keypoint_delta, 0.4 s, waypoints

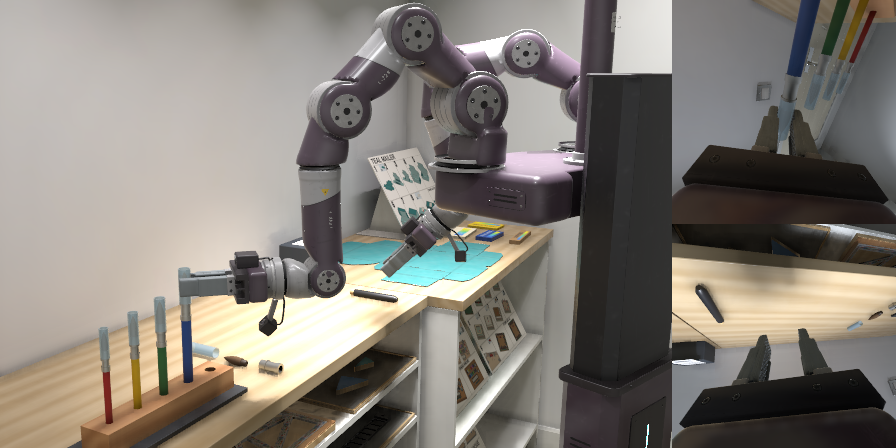R 119 413 1560, -69 71 12, -17 0 -99, 40. L -236 328 1121, -97 0 -25, 25 0 -97, 19. Base. Camera 1396, 0 20 98, 100 0 0

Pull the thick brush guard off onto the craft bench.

R500500500 L502476503498503507501503498 B500500500
